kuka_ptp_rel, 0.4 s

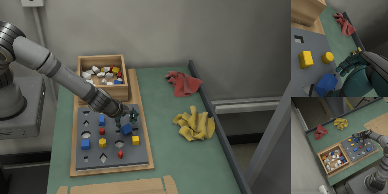R joints 55 35 33 108 35 24 -93, 504 -116 82, 5 -4 -100, 85 53 2, 42, tips 13 12 104, 18 67 105, 4 67 105. Torso joints 505. Base. Camera 421 -851 897, 15 72 -67, 99 -16 5

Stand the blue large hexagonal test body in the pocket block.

PTP_REL {A1 8.86, A2 6.27, A3 6.84, A4 -2.88, A5 -0.21, A6 7.05, A7 -14.91}
GRIP(42.6)
